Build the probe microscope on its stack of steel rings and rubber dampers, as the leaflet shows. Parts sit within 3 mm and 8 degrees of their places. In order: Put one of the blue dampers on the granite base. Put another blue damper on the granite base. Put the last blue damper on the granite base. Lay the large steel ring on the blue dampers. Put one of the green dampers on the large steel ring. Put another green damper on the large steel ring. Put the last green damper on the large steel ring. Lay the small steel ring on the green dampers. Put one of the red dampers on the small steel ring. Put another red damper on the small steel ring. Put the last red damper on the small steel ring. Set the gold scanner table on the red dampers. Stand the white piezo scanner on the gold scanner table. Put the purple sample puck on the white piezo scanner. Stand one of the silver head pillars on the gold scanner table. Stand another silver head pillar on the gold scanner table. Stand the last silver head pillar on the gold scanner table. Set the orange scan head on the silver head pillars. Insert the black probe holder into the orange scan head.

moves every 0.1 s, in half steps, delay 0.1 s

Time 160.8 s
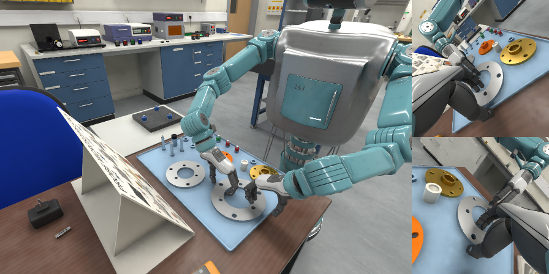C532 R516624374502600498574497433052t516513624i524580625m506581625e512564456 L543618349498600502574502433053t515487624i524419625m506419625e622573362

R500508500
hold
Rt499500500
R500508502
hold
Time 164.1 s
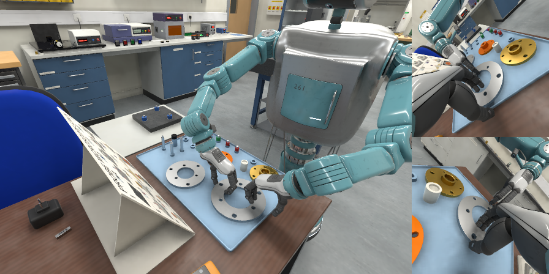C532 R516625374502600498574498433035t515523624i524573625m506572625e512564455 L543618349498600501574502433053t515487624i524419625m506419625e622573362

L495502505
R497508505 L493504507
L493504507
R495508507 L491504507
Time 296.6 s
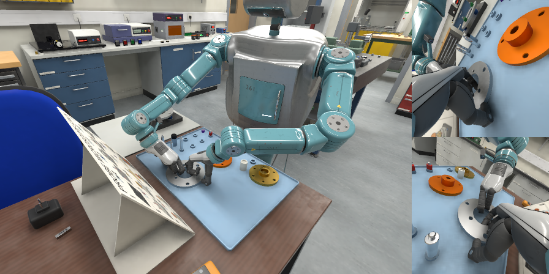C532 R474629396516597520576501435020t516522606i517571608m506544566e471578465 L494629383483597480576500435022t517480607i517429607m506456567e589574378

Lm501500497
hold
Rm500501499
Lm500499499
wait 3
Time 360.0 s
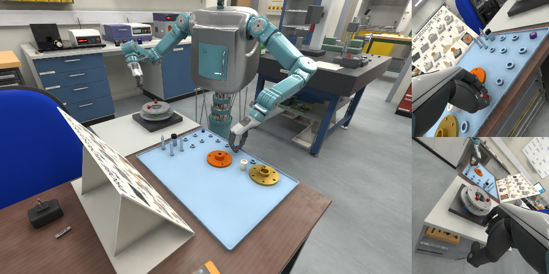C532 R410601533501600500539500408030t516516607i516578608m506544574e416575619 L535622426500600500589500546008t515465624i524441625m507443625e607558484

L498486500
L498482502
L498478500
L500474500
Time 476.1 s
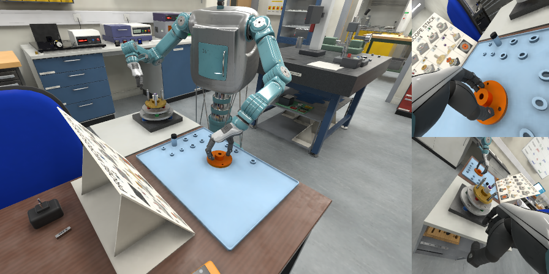C532 R410601533501600500539500408030t516516607i516578608m506544574e416575619 L516622412500600499595500530048t515485625i524421626m506421625e578565476

Lt500496500i500507500m500505500
Lt500496500i500507500m500505500
Lt500495500i500507500m500505500
Lt500495500i499502500m500505500
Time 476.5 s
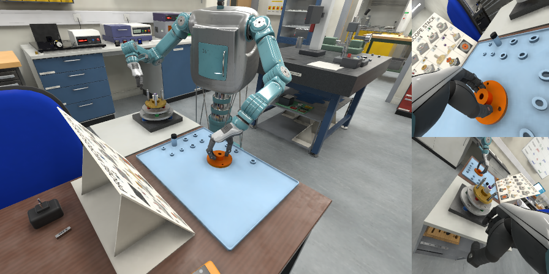C532 R410601533501600500539500408030t516516607i516578608m506544574e416575619 L516622412500600499595500530036t515479625i524429626m506428625e578565476

Lt500499500i499503499m501500500
Lt501489497i499508498m500504498
Lt502479494i499513496m500509496
Lt502472490i498516495m499513495
L500500500t502473492
Lt502473491i497516496
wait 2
L500496500
L500492500
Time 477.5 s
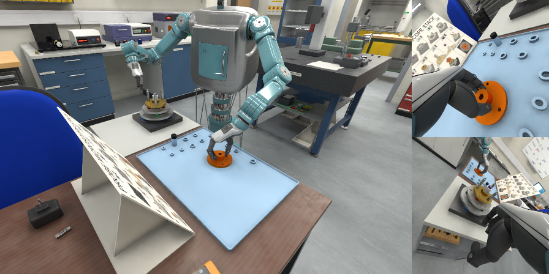C532 R410601533501600500539500408030t516516607i516578608m506544574e416575619 L516622412500600500595500530030t515476624i524431626m506430625e578565476

L500488500
L500484500
L500478500
L498472500
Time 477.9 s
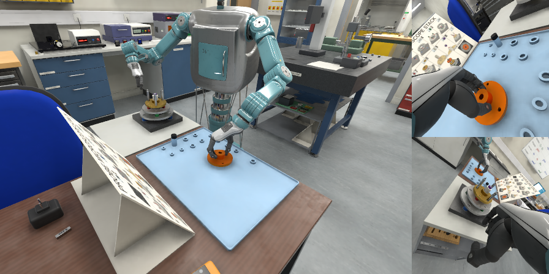C532 R410601533501600500539500408030t516516607i516578608m506544574e416575619 L516620412500600500595500530030t515476624i524431626m505430625e579564476

L494466503
L491462507
L488456512
L484452517
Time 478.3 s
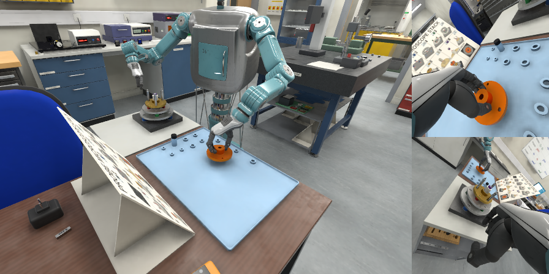C532 R410601533501600500539500408030t516516607i516578608m506544574e416575619 L515614413500600499595500530030t515476624i524431626m505430625e581563475

L481450521
L477448524e511484492
L472448530
L467450537
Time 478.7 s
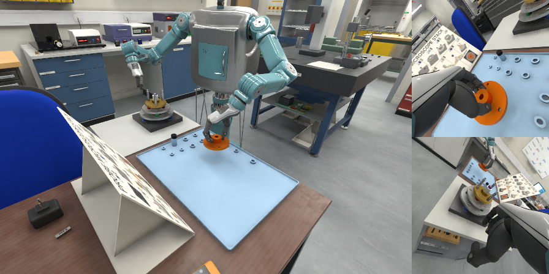C532 R410601533501600500539500408030t516516607i516578608m506544574e416575619 L511604417500600499595500530030t515476624i524431626m505430625e583560474

L462454542
L458456545
L453458550
L449458554
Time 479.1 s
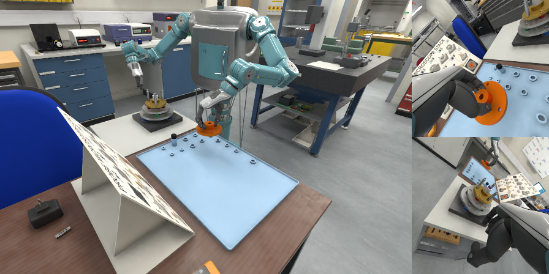C532 R410601533501600500539500408030t516516607i516578608m506544574e416575619 L504594425500600499595500530030t515476624i524431626m505430625e583559473

L448460556
L446462559
L444468561
L442472561
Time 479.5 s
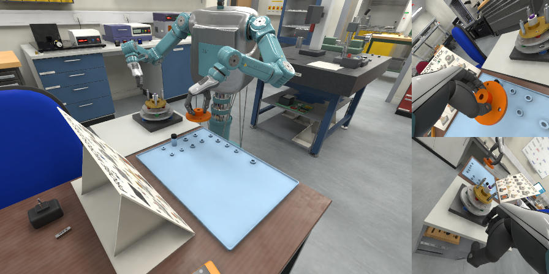C532 R410601533501600500539500408030t516516607i516578608m506544574e416575619 L493586437500600499595500530030t515476624i524431626m505430625e578559472

L445474563
L447472563
L445474565
L443478565
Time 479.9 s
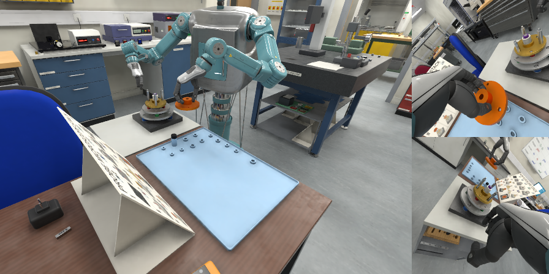C532 R410601533501600500539500408030t516516607i516578608m506544574e416575619 L481580450500600499595500530030t515476624i524431626m505430625e569560472

L439482566
L439486564
L441490563
L444494561
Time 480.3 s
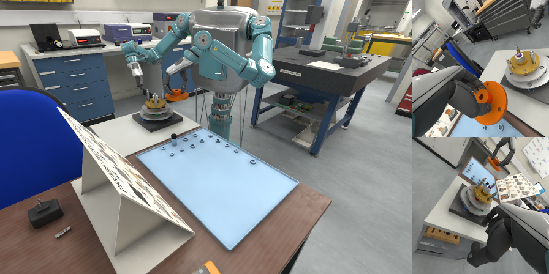C532 R410601533501600500539500408030t516516607i516578608m506544574e416575619 L469577463500600499595500530030t515476624i524431626m505430625e557560473

L444498559
L444500557
L445502553500498500500
L449500550
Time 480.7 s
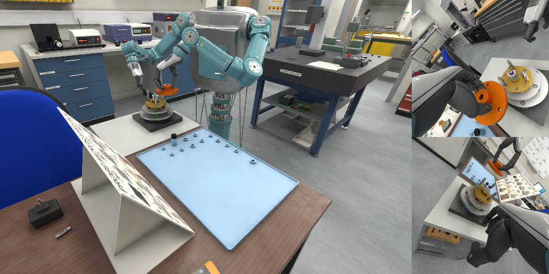C532 R410601533501600500539500408030t516516607i516578608m506544574e416575619 L457577476500600499595500530029t515476624i524431626m505430625e545560476

L453500548500500500500
L456500545
L462504540
L465508536
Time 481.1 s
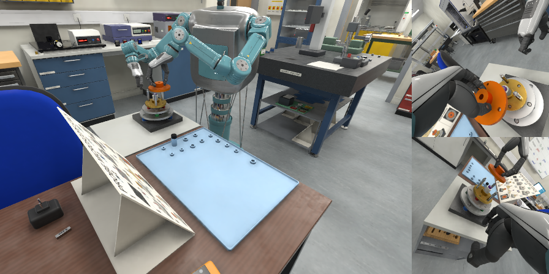C532 R410601533501600500539500408030t516516607i516578608m506544574e416575619 L446577486500600500595500530029t515476624i524431626m505430625e534560481

L471514533
L474516528
L485510518e489498508
hold
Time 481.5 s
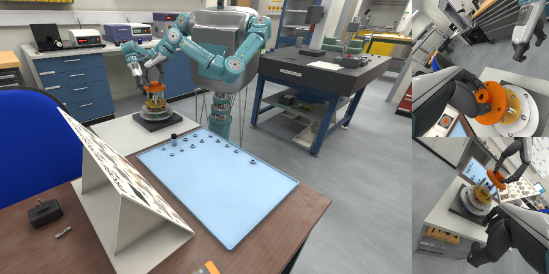C532 R410601533501600500539500408030t516516607i516578608m506544574e416575619 L440580493500600500595500530029t515476624i524431626m505430625e528560485

hold
hold
hold
L502500500
L502502500502500502500
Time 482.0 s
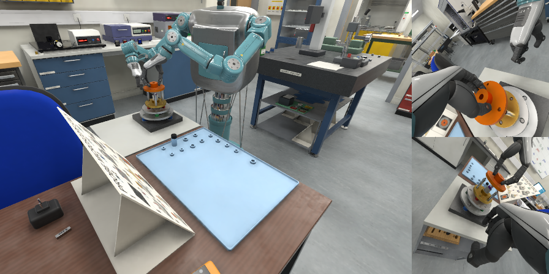C532 R410601533501600500539500408030t516516607i516578608m506544574e416575619 L439580494500600500595500530029t515476624i524431626m505430625e528560485

L502504500
L502504500502500502500
L500504502502500502500
L500502502
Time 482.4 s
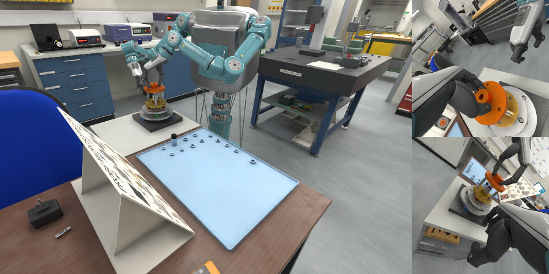C532 R410601533501600500539500408030t516516607i516578608m506544574e416575619 L440581494499600501595500530029t515476624i524431626m505430625e529561485

L500500500
hold
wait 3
L498500500500502502500
hold
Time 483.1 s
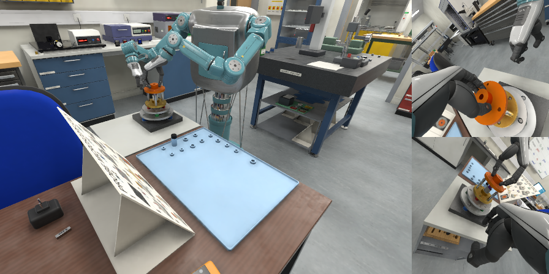C532 R410601533501600500539500408030t516516607i516578608m506544574e416575619 L440582494499600502595501530029t515476624i524431626m505430625e529561485

L500502500
hold
hold
L500502500
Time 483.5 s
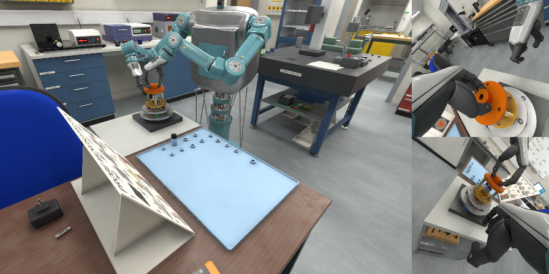C532 R410601533501600500539500408030t516516607i516578608m506544574e416575619 L439582494498600502596501530029t515476624i524431626m505430625e530562486

L500504500
L500504500
L500504500
L500504502
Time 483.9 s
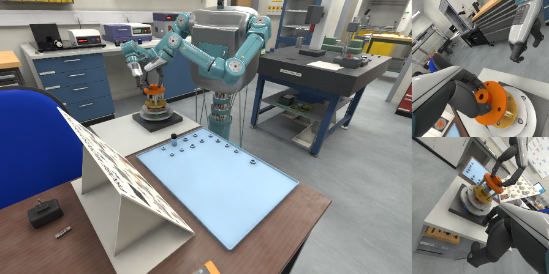C532 R410601533501600500539500408030t516516607i516578608m506544574e416575619 L439583494498600502596501530029t515476624i524431626m505430625e530562486

L500504502
L500504500
L500504500
L500504500
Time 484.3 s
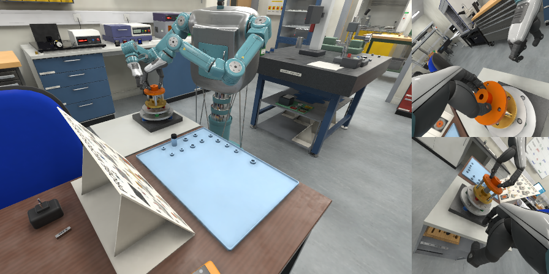C532 R410601533501600500539500408030t516516607i516578608m506544574e416575619 L439584494498600502596502530029t515476624i524431626m505430625e530563486

hold
L500504500
L500498500
hold
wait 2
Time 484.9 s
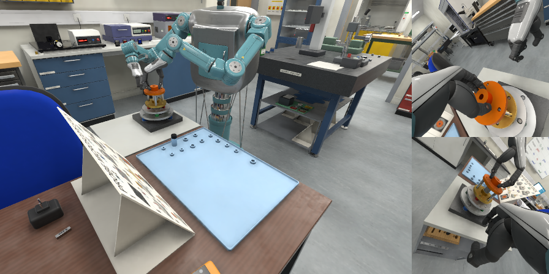C532 R410601533501600500539500408030t516516607i516578608m506544574e416575619 L439584494498600502596501530029t515476624i524431626m505430625e530563486

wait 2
L500500500t501486497i499508498m500506499
Lt500499500i500501500m500501500
Lt500501500i500499500m500499500
Lt500501500i500498500m500498500
Lt500501500i500498500m500498500
Lt500502500i500497500m500497500
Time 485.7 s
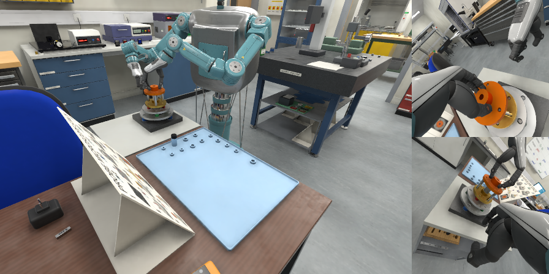C532 R410601533501600500539500408030t516516607i516578608m506544574e416575619 L439584494498600502596502530034t515478624i524430626m505429625e530563486

Lt500508500i500491500m500492500
Lt500509500i500491500m501491500
Li500493499m501494500
Lt501503500m501498500
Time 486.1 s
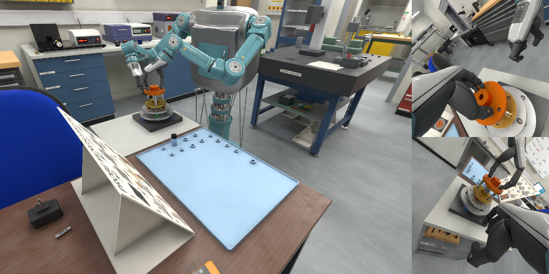C532 R410601533501600500539500408030t516516607i516578608m506544574e416575619 L439584494498600502596502529049t514485625i524421626m506420625e530563486

hold
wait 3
L500496500
L500490500
L500484500
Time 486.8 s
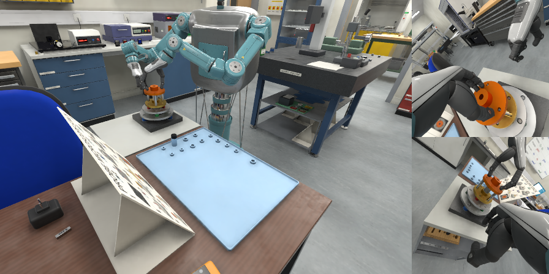C532 R410601533501600500539500408030t516516607i516578608m506544574e416575619 L439584494498600502596501530052t515487624i524419625m506419625e530563486

L498480500
L498476500
L502474498
L508478487i500501500
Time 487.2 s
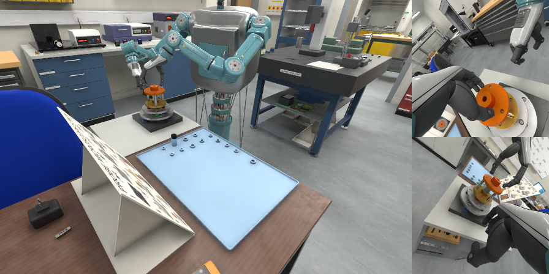C532 R410601533501600500539500408030t516516607i516578608m506544574e416575619 L439580494498600502596502530052t515487624i524419625m506420625e529561485

L516486471t500496500i500503500m500503500
L522492456t500494500i500505500m500505500
L527494449498498500500i500505500
L528498445498498498500t500496500i500505500m500505500
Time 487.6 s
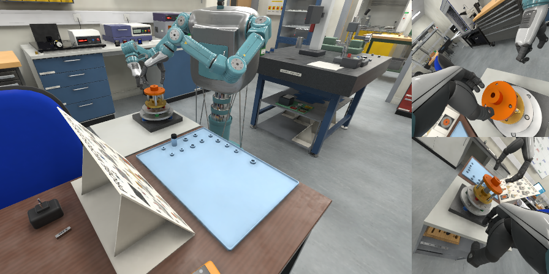C532 R410601533501600500539500408030t516516607i516578608m506544574e416575619 L442577489498600502596502530047t515484625i524422625m506422625e531559483

L530502441500496498500i500501500m500501500
L533506436t500489498i499505499m500505499
L535510434500496500500t500498500i500501500m500501500
L534518432498496498500t500490498i499506499m500506499
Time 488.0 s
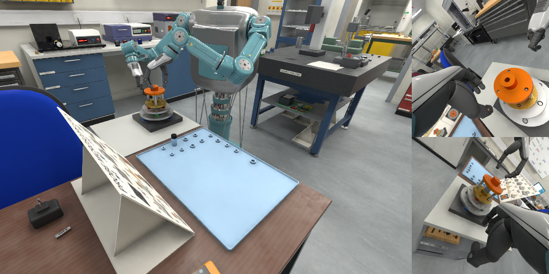C532 R410601533501600500539500408030t516516607i516578608m506544574e416575619 L448577476499600501595501532038t515479624i524426625m506426625e538559479

L532528432498496498500t500504501i500499501m500499501
L529544439
L524558446500496500500
L525564450500496498500m500499500
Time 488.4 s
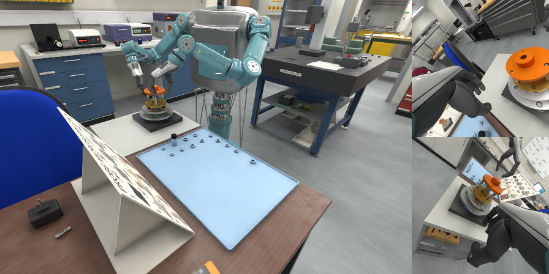C532 R410601533501600500539500408030t516516607i516578608m506544574e416575619 L455583463499600500594501534034t515477624i524428625m506428625e546560476

L527562451498496498500
L529554449498496500500
L528544445498496500500
L528536443
